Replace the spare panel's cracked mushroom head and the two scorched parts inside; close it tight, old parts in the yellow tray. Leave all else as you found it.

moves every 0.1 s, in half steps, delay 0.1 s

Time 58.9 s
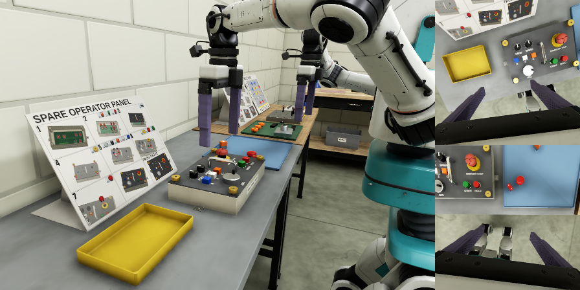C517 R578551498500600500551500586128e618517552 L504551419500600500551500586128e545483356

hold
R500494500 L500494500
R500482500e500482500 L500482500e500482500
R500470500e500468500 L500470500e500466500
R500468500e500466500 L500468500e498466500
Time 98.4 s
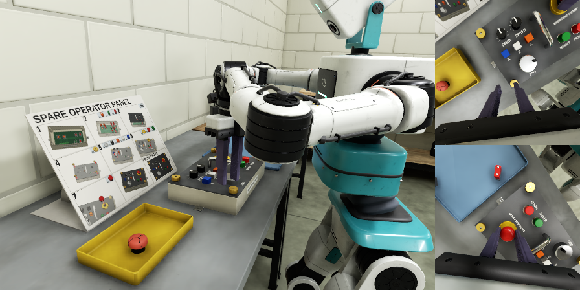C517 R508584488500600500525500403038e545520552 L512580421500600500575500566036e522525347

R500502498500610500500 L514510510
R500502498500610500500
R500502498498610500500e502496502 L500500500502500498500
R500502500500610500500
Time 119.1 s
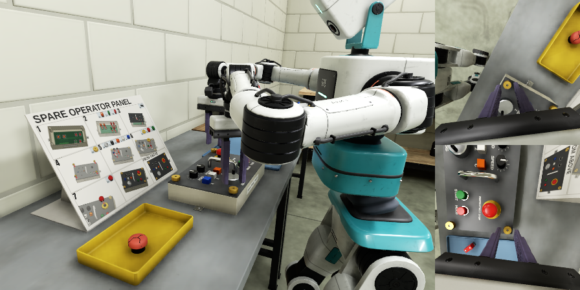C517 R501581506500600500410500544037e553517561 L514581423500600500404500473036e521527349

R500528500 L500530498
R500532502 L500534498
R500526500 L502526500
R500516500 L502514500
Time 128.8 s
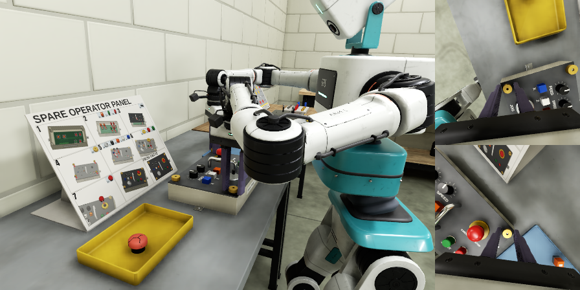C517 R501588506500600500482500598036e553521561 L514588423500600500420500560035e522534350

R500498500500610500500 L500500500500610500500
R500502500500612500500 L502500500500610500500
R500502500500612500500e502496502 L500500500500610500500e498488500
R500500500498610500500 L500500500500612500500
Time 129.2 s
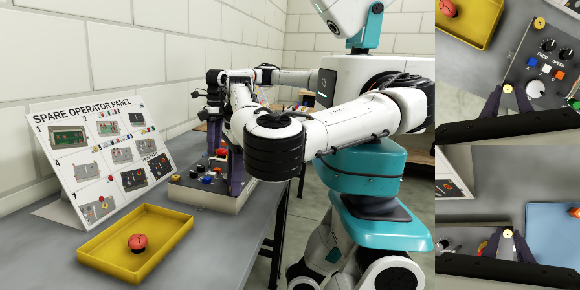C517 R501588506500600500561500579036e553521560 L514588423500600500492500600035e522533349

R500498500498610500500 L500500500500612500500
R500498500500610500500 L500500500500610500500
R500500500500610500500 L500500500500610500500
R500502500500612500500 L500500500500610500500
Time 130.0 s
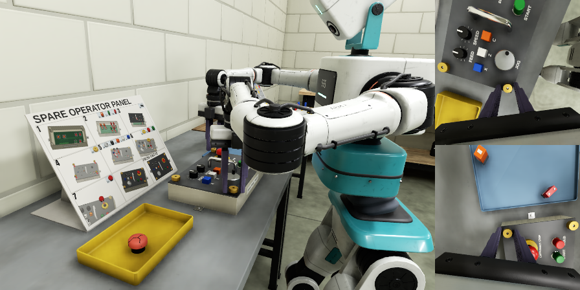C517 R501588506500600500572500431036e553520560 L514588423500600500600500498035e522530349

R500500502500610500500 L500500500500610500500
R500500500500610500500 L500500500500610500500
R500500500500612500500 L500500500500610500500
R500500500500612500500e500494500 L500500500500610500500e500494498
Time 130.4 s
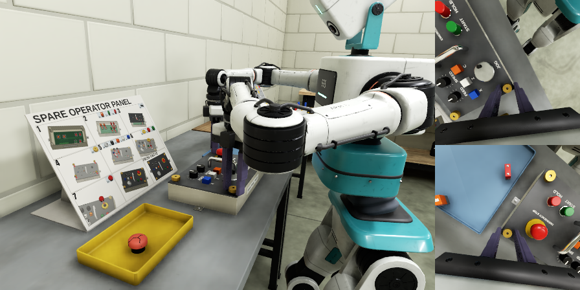C517 R501588506500600500497500400036e553520560 L514588423500600500566500425035e522530349

R500502500500610500500 L500500500500612500500
R500500500500610500500 L500500500500612500500
R500500500500610500500 L500500500500610500500
R500500500500610500500 L500500500500610500500e500492496
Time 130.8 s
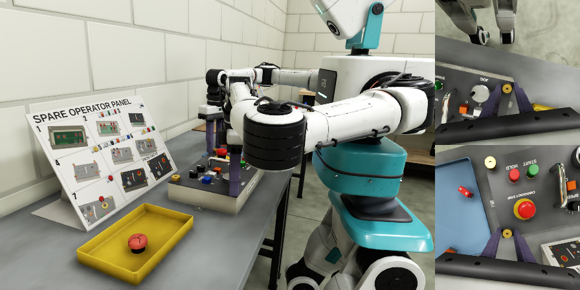C517 R501588506500600500424500435036e553520561 L514588423500600500488500401035e522529349

R500500500500612500500 L500500500500610500500
R500500500500604500464 L500500500500604500465
R500500500500564500500e498496498 L500500500500564500500
L500500500500522500500
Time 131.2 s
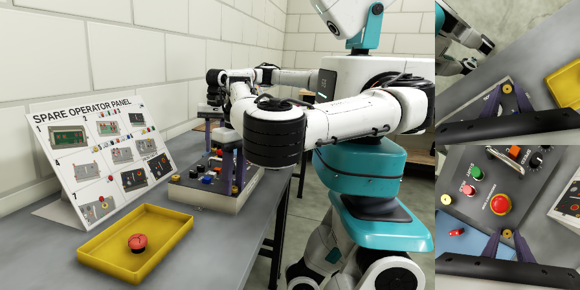C517 R501588506500600500400500507036e553520561 L514588423500600500422500437035e522528349

hold
R500500500500492500500 L500500498500492500500
R500500500500454500500 L500500498500452500500
R500500500500412500500 L500500498500410500500
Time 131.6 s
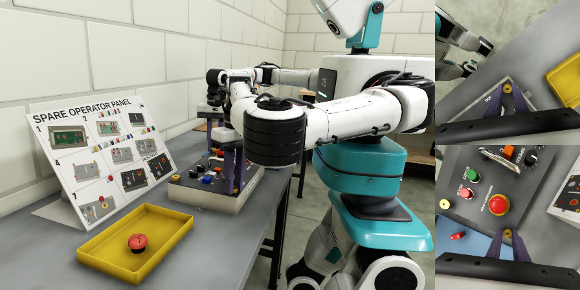C517 R501588506500600500400500504024e553520561 L514588423500600500424500435024e522528349

R500500500500392500500 L500500498500392500500
R500500500500388500500 L500500498500388500500
R500500500500390500500e498496498 L498500498500388500500e500500500
R500500500500390500500 L498500498500388500500
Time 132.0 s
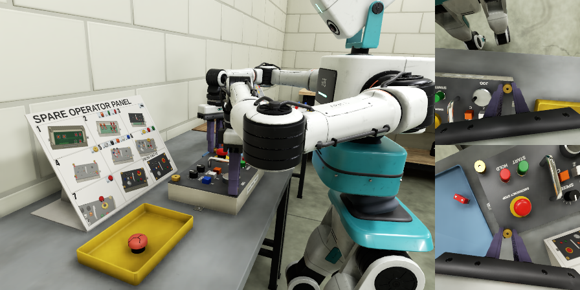C517 R501588506500600500428500431024e553520561 L514588423500600500492500400024e522529349

R498500500500388500500 L498500498500386500500
R498500500500388500500 L498500498500386500500
R498500500500390500500 L498500498500388500500e502500496
R500502500500390502500 L500500498500388500500
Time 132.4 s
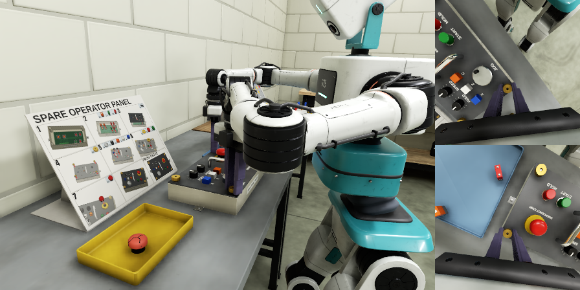C517 R501588506501600500503500400024e553520560 L514588423500600500569500428024e522530349

R500502500500390502500 L500500498500386500500
R498502500500390500500 L500502498498386500500
R498502500500388500500 L500502498498388500500
R498502500500388500500e498496500 L500502498500388500500e500500500
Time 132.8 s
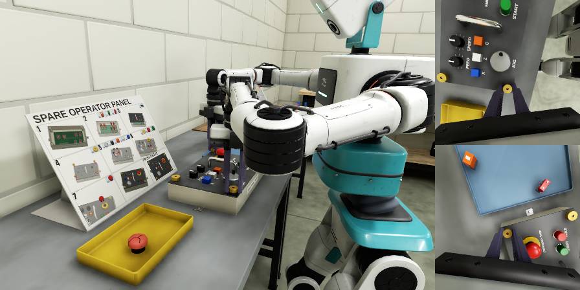C517 R501588506500600500576500435024e553520561 L514588423500600500600500504024e522531349

R498502500500390500500 L500502498500390500500
R498502500500390500500 L500502498498390500500
R500502500500388502500 L500502498500388500500
R500502500500388502500 L500502498500388500500
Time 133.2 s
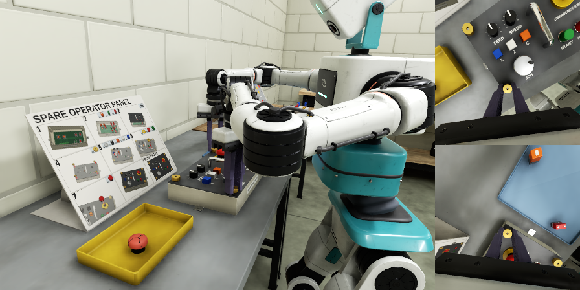C517 R501588506500600500599500513024e553520560 L514588423500600500564500577024e522531349

R500502500500390500500 L500502498500390498500e500500500
R498502500500390500500e500498502 L500502498500390498500
R498502500500390500500 L500502498500390498500
R500502500500388500500 L500502498500388500500
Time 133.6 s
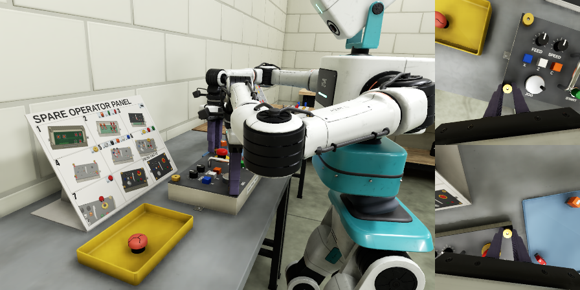C517 R501588506500600500557500582024e553520561 L514588423500600500486500599024e522532349

R500502500500388500500 L500502498500388500500
R500502500500390500500 L500502498500390500500
R500502500500390502500 L500502498500390500500
R500502500500396500515e500496502 L500502498500396500515
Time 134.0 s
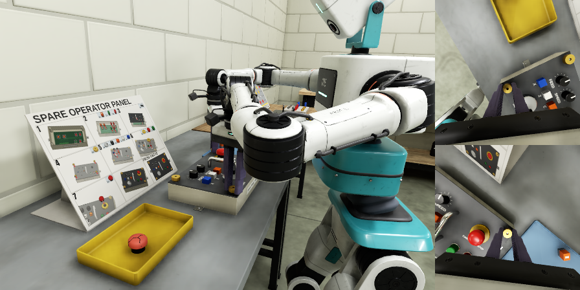C517 R501588506500600500477500597024e553521560 L514588423500600500417500556024e522533350

R500502500500436500512 L500502498500436500512
R500502500500478500500 L500502498500478500500
hold
hold
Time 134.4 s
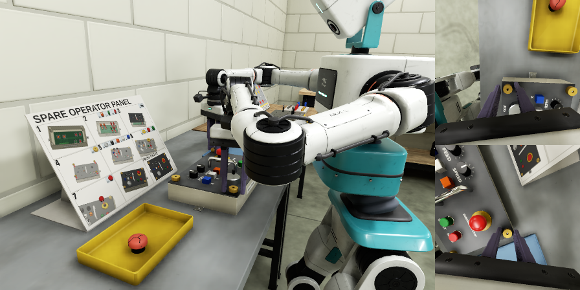C517 R501588506500600500441500581036e553520561 L514588423500600500402500520039e522535350

hold
hold
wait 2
R500500500500546500500 L500500502500546500500
R500500500500594500500 L500500502500592500500e498490498
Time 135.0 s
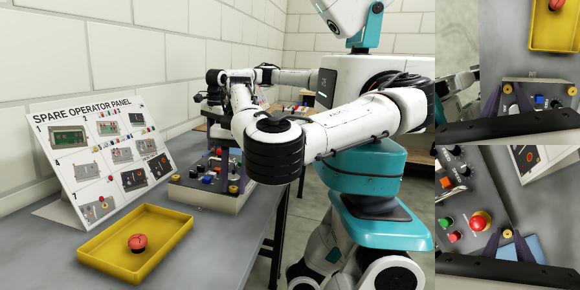C517 R501588506500600500442500581036e553520560 L514588423500600500402500520036e522535350

R500500500500610500500 L500500500500610500500
R500500500500610500500 L500500498500610500500
R500500500500610500500e500494498 L500500500500610500500
R498500500500610500500 L500500500500610500500
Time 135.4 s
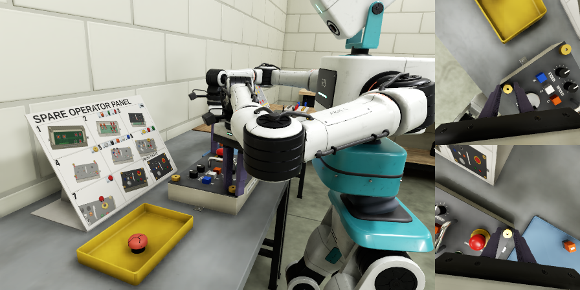C517 R501588506500600500513500599036e553521561 L514588423500600500443500582036e522533349

R498500498500610500500 L500500500500610500500
R500500500500610500500 L500500500498610500500
R502500500500610500500 L500500500498610500500
R502500500500612500500e502496502 L500500500500610500500e498488502
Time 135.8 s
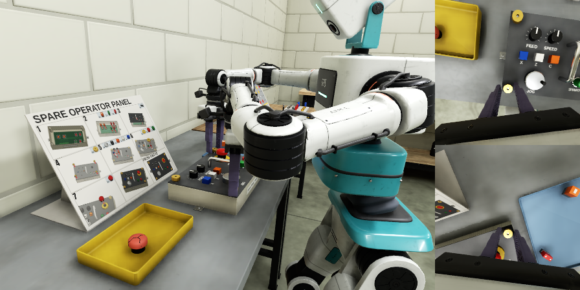C517 R501588506500600500582500557036e553520560 L514588423500600500522500598036e522532349

R500500500500612500500 L500500500500610500500
R498500500500610500500 L500500500500610500500
R498500500500610502500 L500500500500610500500
R500500500500610502500 L500500500500610500500
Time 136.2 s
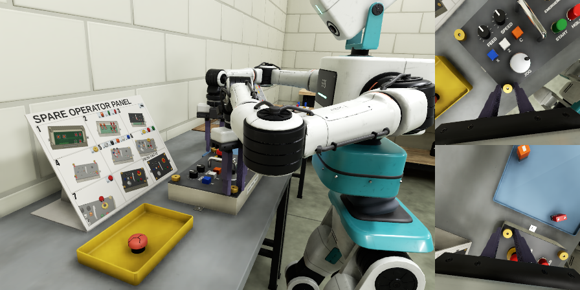C517 R501588506501600500597499477036e553520560 L514588423500600500587500549036e522531349

R502500500500610500500e502496502 L500500500500610500500
R500500500498610500500 L500500500500610500500
R500500500500610500500 L500500500500610500500
R500500500500610500500 L500500500500610500500
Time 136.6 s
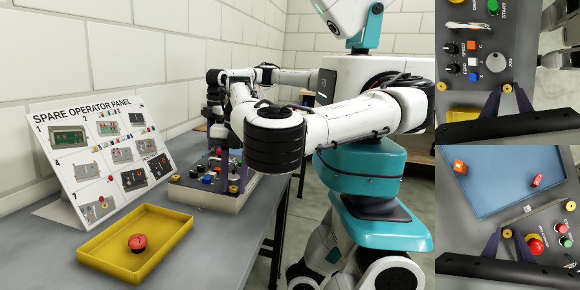C517 R501588506500600500548500412036e553520561 L514588423500600500595500469036e522530349

R500500500500612500500 L500500500500610500500e500492496
R500500500500612500500 L500500500500610500500
R500500500500610500500 L500500500500610500500
R500500500500610500500e502494500 L500500500500610500500
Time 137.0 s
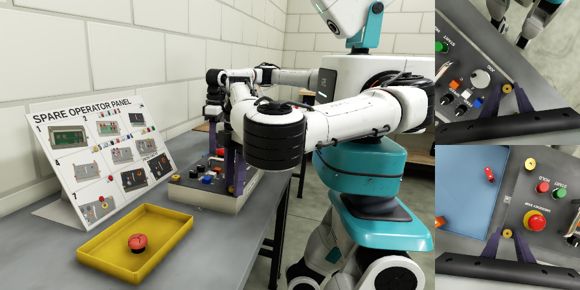C517 R501588506500600500467500406036e553520560 L514588423500600500541500409036e522529349

R500500500500610500500 L500500500502610500500e500492500
R500500500500602500464 L500500500502604500464
R500500500500564500500 L500500500500564500500
L500502500500522500500
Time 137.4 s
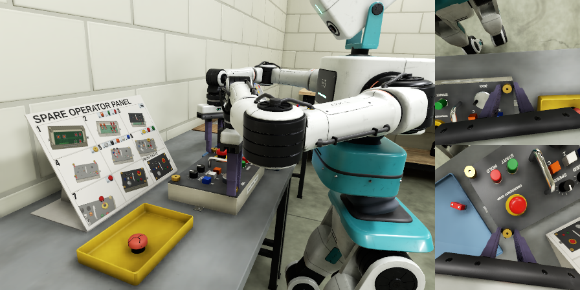C517 R501588506500600500409500459036e553519561 L514588423500600500462500408036e522528349

hold
R500500500500492500500 L498498498500492500500
R500500498500454500500 L498498498500452500500
R500500498500412500500 L498498498500410502500
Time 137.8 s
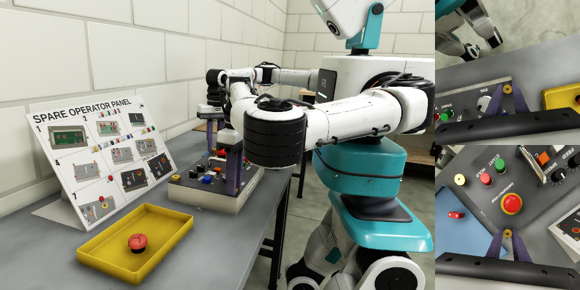C517 R501588506500600500406500466024e553519561 L514588423500600500455500411024e522528349

R500500498500392500500 L498498498500392502500
R500500500500390500500 L498498498500390500500
R500500500500390500500 L498500498500388500500
R500500500500390500500 L498500498500388500500e500498500
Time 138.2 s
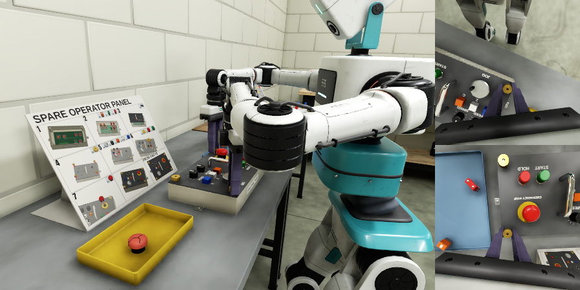C517 R501588506500600500453500412024e553520560 L514588423500600500526500403024e522530349

R500500500500390500500 L498500498498388500500
R500500500500390500500e500498500 L498500498498388500500
R500500500500388500500 L500500498500388500500
R500500500500388500500 L500500498500388500500
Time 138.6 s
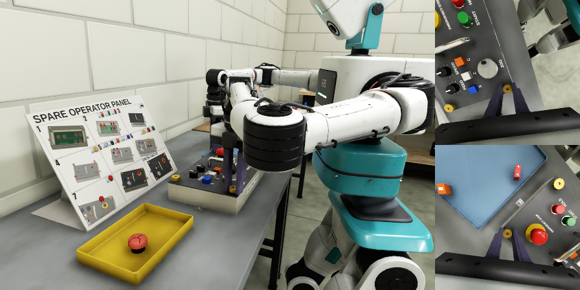C517 R501588506500600500534500406024e553520560 L514588423500600500589500454024e522530349

R500500500500390500500 L500500498498388500500
R500500500500390500500 L500500498498388500500
R500500500500390500500e500494500 L500500498500388500500e500504500
R500500500500390500500 L500500498500390500500
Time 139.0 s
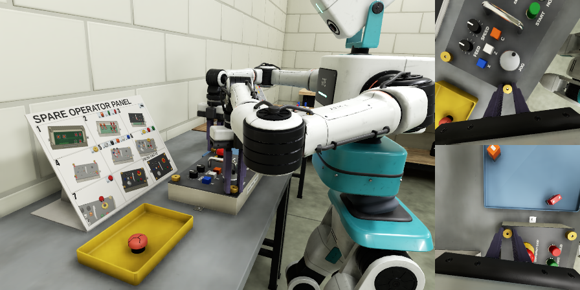C517 R501588506500600500593500462024e553521561 L514588423500600500593500536024e522531349

R500500500500388500500 L500500498500390498500
R500500500500388500500 L500500498500390498500
R498500500500390500500 L500500498500390500500e500500502
R498500500500390500500 L500500498500390500500
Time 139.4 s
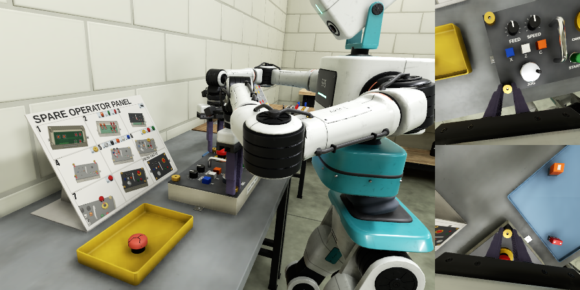C517 R501588506500600500590500544024e553520561 L514588423500600500537500593024e522532349

R498500500500390500500 L500500498500390500500
R498500500500390500500 L500500498500390500500
R498500500500390500500e500496500 L500500498500390500500e500502502
R498500500500388500500 L500500498500390500500
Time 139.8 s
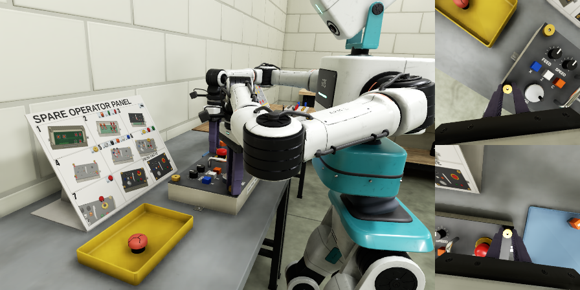C517 R501588506500600500529500596024e553521560 L514588423500600500456500590024e522533350

R498500500500388500500 L500500498500390500500
R500500500500398500500 L500500500500396500500
R500496500500436502500 L500496500500436500500
R500492498 L500492500500478500500
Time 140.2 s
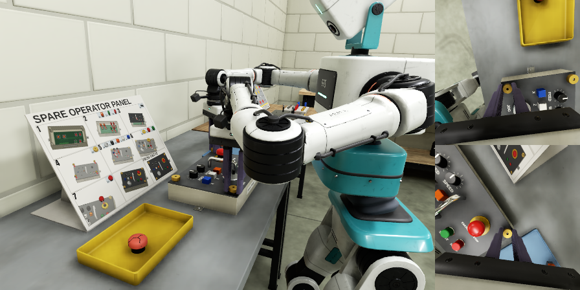C517 R501588506501600500450500586024e553521560 L514588423500600500404500530024e522534350

R500492498500496500500 L500492500
hold
hold
hold
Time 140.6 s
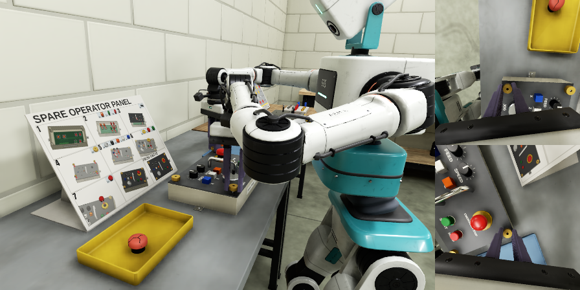C517 R501587506500600500441500581024e553520560 L514587423500600500402500520024e522534350

R500482502500504500500 L500482498500504500500e498482498
R500468506500512500500 L498466494500512500500e498462490
R505472524500538500500 L493472482500538500500e505462482
R513486540500566500500 L487486470500568500500e513478472
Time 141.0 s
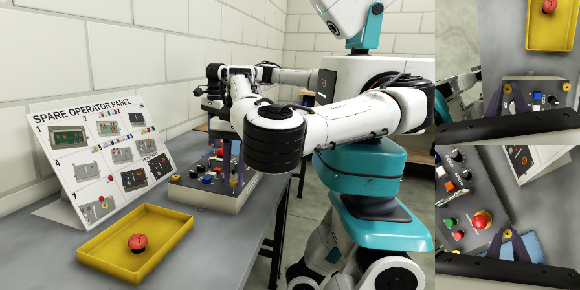C517 R501582507500600500447500585024e553519561 L514582422500600500404500528024e522530349

R517494551500584500500e537492531 L483496461500586500500e519492467
R516498555500592500500 L483500457500592500500e523500463
R516500557500594498500 L485506460500596500500e521498471
R516502555500594498500 L487512466498598500500
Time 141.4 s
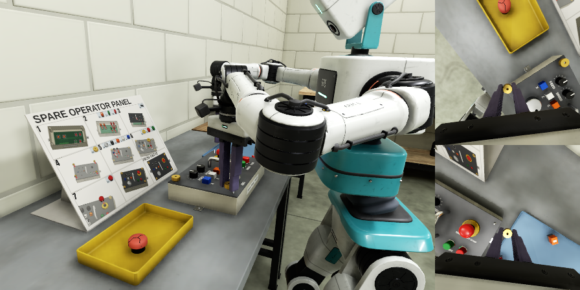C517 R504581518500600500509500600024e560517567 L510582414500600501440500580024e526527342

R515508548500594500500 L489520476498596500500
R511516540500594500500 L493526482500596500500
R507530528500594500500 L496536490500596500500
R503540518500596500500 L498544494500596500500
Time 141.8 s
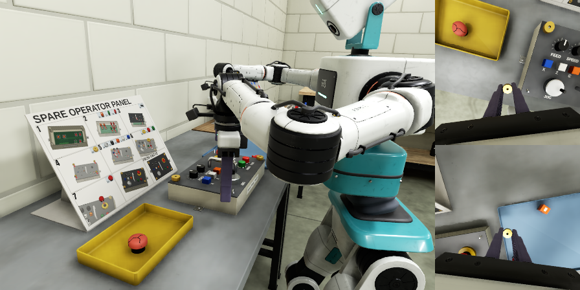C517 R507584528500600500572500569024e568519572 L508587409500600500509500600024e529529337

R504550508500594500500e506512504 L500546498500596500500
R500554504500592500500e502512500 L500544500500594502500e502508500
R500548500500580500500e498512498 L500540500500582502500
R500540500500562500500 L500532500500564500500
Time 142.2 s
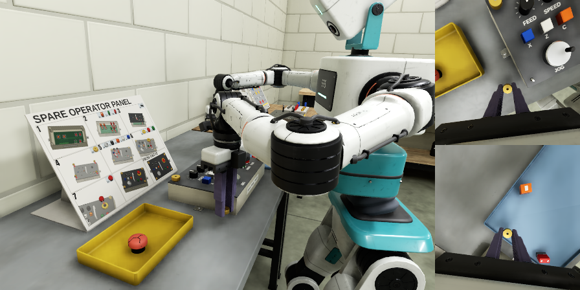C517 R508595530501600500600499507024e569522572 L508597408500600500571500570024e530532337

R500532500500534502500 L500528500500538500500
R500528500500512502500 L500526500
R500514500 L500516500
L500506500500500500500
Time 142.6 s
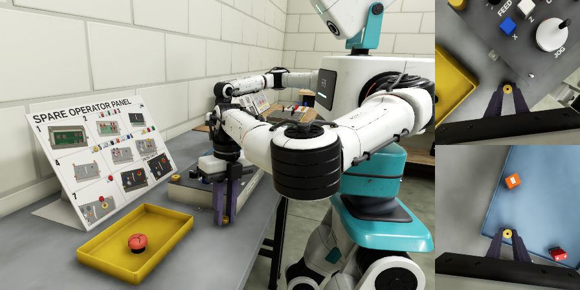C517 R508602530500600500599500485024e569524572 L508603408500600500586500551024e531534337

hold
R500500500
R500500500500500500515 L500500500500500500514
R500500500500500500512 L500500500500500500512
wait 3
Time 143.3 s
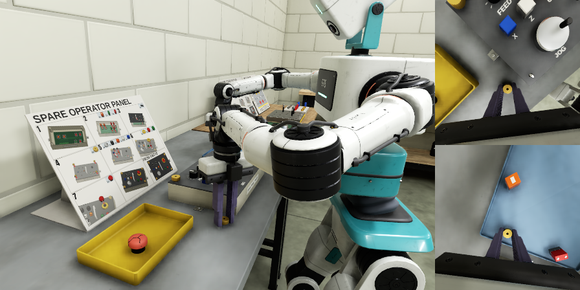C517 R508602530500600500599500485025e569524572 L508603408500600500586500551032e531534337

hold
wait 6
R500496500500502500500 L500496500500502500500
R500478500500510500500 L500478500500510500500
R500458500500522500500 L500458500500524500500
